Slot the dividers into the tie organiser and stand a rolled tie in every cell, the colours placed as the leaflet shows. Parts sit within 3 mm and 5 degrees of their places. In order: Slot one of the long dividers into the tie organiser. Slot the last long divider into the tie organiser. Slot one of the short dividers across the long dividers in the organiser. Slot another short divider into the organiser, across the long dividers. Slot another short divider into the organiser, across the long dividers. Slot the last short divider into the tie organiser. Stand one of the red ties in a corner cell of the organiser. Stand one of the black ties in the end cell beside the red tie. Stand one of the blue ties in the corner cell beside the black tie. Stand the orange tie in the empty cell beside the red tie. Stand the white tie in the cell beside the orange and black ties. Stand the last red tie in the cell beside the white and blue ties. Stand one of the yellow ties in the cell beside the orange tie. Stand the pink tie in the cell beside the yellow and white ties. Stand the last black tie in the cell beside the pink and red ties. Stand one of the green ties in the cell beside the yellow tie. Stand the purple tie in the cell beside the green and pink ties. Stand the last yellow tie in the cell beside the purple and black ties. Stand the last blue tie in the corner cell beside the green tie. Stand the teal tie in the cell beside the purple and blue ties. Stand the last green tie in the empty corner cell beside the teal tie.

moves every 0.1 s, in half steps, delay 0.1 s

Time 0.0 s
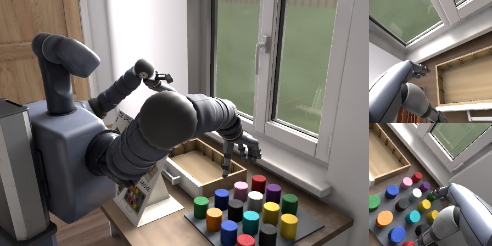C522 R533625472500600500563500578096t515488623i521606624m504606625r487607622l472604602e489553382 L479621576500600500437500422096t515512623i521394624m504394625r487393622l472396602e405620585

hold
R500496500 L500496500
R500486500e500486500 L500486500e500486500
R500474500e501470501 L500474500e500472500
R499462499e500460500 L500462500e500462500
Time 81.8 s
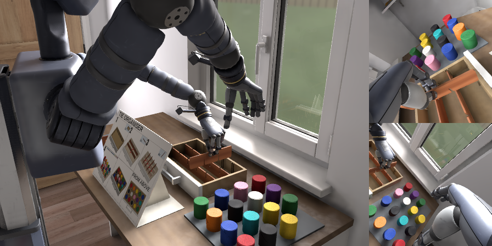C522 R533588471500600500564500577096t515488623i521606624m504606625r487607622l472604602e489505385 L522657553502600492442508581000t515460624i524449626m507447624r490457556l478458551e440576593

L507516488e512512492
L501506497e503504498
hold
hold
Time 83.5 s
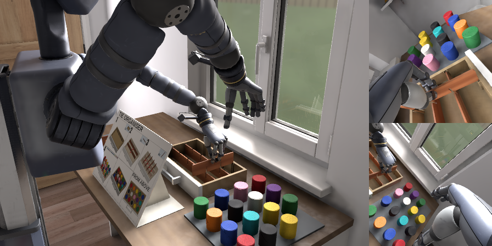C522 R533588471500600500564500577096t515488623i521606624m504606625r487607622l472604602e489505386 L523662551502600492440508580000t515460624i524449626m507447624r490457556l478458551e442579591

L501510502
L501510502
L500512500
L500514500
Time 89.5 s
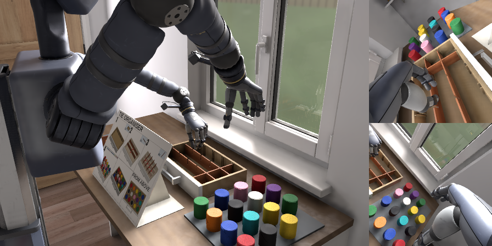C522 R533588471500600500564500577096t515488623i521606624m504606625r487607622l472604602e489505386 L504659580503600492440508580016t515468625i524438625m506438625r490460566l479461559e422577600

L442490568e456488510
L440498565
L440500565
L437502564
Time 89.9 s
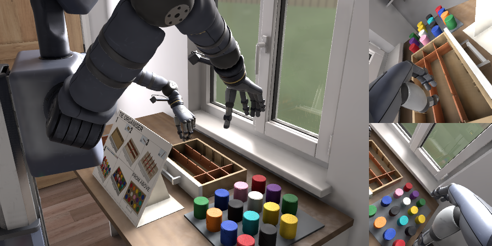C522 R533587471500600500564500577096t515488623i521606624m504606625r487607622l472604602e489505386 L492657595503600494440507579016t515468625i524438625m506438625r490460566l479461559e411575602

L438500566503500501500
L438502566
L437502564
L435502561e473494499
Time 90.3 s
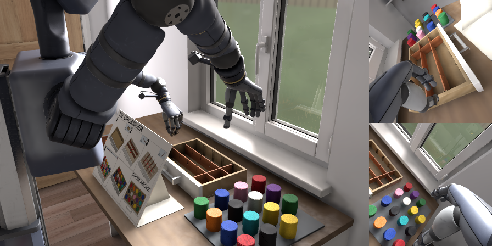C522 R533588471500600500564500577096t515488623i521606624m504606625r487607622l472604602e489505386 L478657610503600495440506579016t515468625i524438625m506438625r490460566l479461559e403575603

L432500557502498499500e472492502
L430502547e468494500
L422504535
L420506527
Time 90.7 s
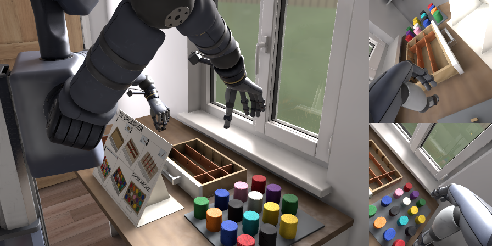C522 R533587471500600500564500577096t515488623i521606624m504606625r487607622l472604602e489505386 L463658622504600495439506579016t515468625i524438625m506438625r490460566l479461559e396574603

L419506523
L417508520
L417512517
L423518515
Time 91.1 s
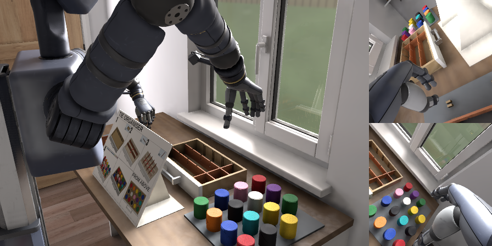C522 R533588471500600500564500577096t515488623i521606624m504606625r487607622l472604602e489504386 L445659627504600496439506579016t515468625i524438625m506438625r490460566l479461559e387572602

L431526512
L445534508
L461540502
L476532497
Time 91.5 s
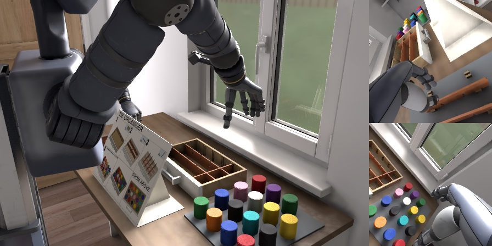C522 R532587471500600500564500577096t515488623i521606624m504606625r487607622l472604602e489504386 L430665630504600495439506579016t515468625i524438625m506438625r490460566l479461559e383572601

L489514498
L497502499
hold
hold
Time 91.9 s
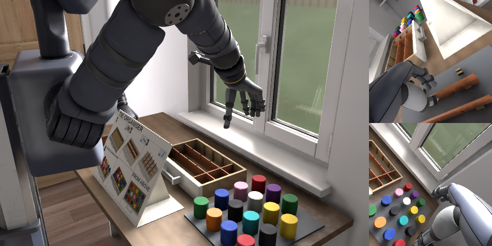C522 R533588471500600500564500577096t515488623i521606624m504606625r487607622l472604602e489504386 L426669630504600495439506579016t515468625i524438625m506438625r490460566l479461559e383574601

L501504502
L501508502
L503514501
L503518501
L502520499
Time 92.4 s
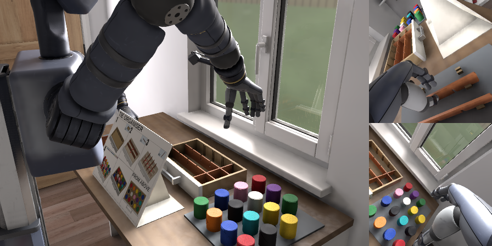C522 R533588471500600500564500577096t515488623i521606624m504606625r487607622l472604602e489504386 L427671630504600495439506579016t515468625i524438625m506438625r490460566l479461559e385575601

L502520499
L500516500
L500512500
hold
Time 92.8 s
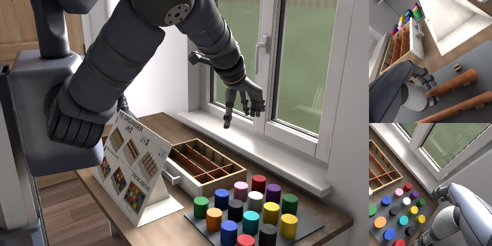C522 R533588471500600500564500577096t515488623i521606624m504606625r487607622l472604602e489504386 L427675630503600495439506579016t515468625i524438625m506438625r490460566l479461559e387578601

hold
hold
Lt500494500i500505500m500505500
hold
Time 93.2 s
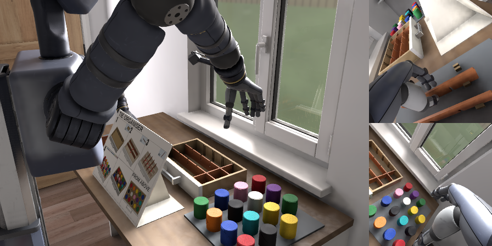C522 R533588471500600500564500577096t515488623i521606624m504606625r487607622l472604602e489504386 L427676630504600496439506579015t515468625i524438625m506438625r490460566l479461559e388579601

Lt500494500i500506500m500505500
Lt500495500i500506500m500506500
Lt500495500i500506500m500505500
Lt500499500m500501500
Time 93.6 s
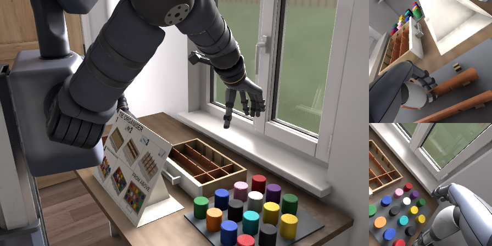C522 R533588471500600500564500577096t515488623i521606624m504606625r487607622l472604602e489504386 L427676630504600496439506579002t515462625i524445626m506444626r490460566l479461559e388579601

Lt502483493i498507497m499507496r500499498l500500499
Lt505468484i496513493m499514491r500500497l500500497
Lt507459474i495519489m498519487r500500497
Lt506461476r500500497l501500497
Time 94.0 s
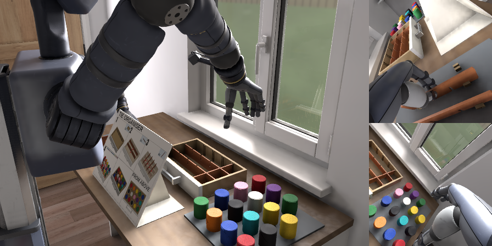C522 R533588471500600500564500577096t515488623i521606624m504606625r487607622l472604602e489504386 L427676630504600496439506579000t515459624i522446625m508445625r490460564l479461557e388578601

L499500498i496521490m496520488r500500497
Lt506462477r500500497l501499498
Lr500500497l500500498
hold
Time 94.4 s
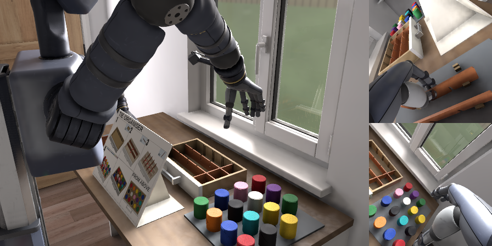C522 R533588471500600500564500577096t515488623i521606624m504606625r487607622l472604602e489504386 L427676630504600496439506579000t515458624i523446625m507445625r490460560l479460554e388579601

Lm497521488r500499497l500500498
hold
hold
L500490500r499499499l500499499
L500480500
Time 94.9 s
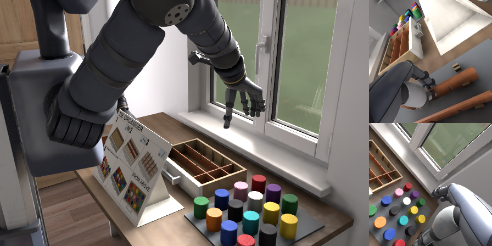C522 R533588471500600500564500577096t515488623i521606624m504606625r487607622l472604602e489504386 L427676630503600495439506579000t515458624i523446625m507445625r491459557l479460552e388578601

L500476500
L500474500r500499499l500499499
L502464499
L506454498
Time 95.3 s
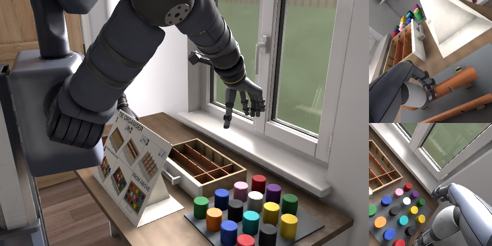C522 R533588471500600500564500577096t515488623i521606624m504606625r487607622l472604602e489504386 L427670630503600496439506579000t515458624i523446626m507445625r490458556l478459551e385575601

L514450496
L526452495
L544462494
L563472494498500501500
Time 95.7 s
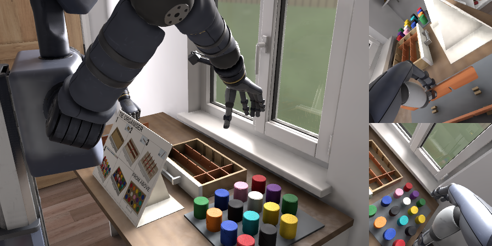C522 R532587471500600500564500577096t515488623i521606624m504606625r487607622l472604602e489504386 L431659629504600496439505579000t515458624i523446626m507445625r490458556l478458551e380571600

L579482493
L585486494
L587488490
L585490486499502498500
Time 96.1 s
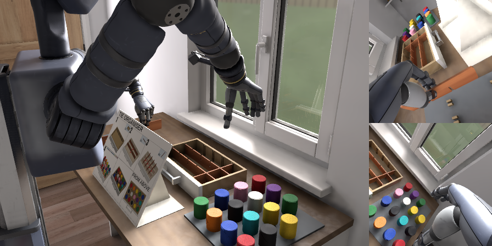C522 R533588471500600500564500577096t515488623i521606624m504606625r487607622l472604602e489504386 L449656628503600495439506579000t515458624i523446626m507445625r490458556l478458551e387573602

L583492483e555508506
L579494478
L577492468500500500500
L571496455498500501500
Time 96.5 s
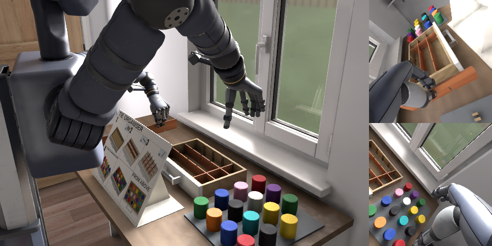C522 R533588471500600500564500577096t515488623i521606624m504606625r487607622l472604602e489505385 L467654623503600494440507580000t515458624i523446626m507445625r490458556l478458551e398575603

L565498447
L561498440499500498500
L558498439
L558498439497502499500e532498498
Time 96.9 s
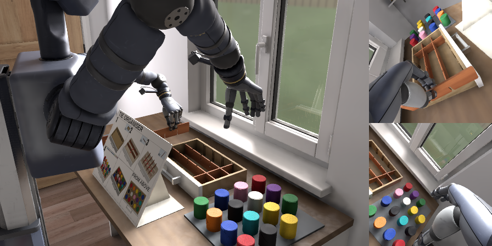C522 R533587471500600500564500577096t515488623i521606624m504606625r487607622l472604602e489505385 L481654611503600493440507580000t515458624i523446626m507445625r490458556l478458551e405576603

L556500436
L555504434
L551504432
L550502431
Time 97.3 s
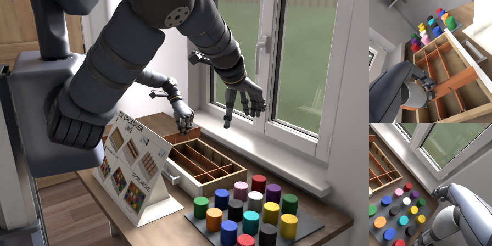C522 R533588471500600500564500577096t515488623i521606624m504606625r487607622l472604602e489505385 L494654597503600492441508580000t515458624i523446626m507445625r490458556l478458551e412576602

L549502429e534500494
L549502426e539498493
Re498498501 L549504426e541502489
L549504429e543504488
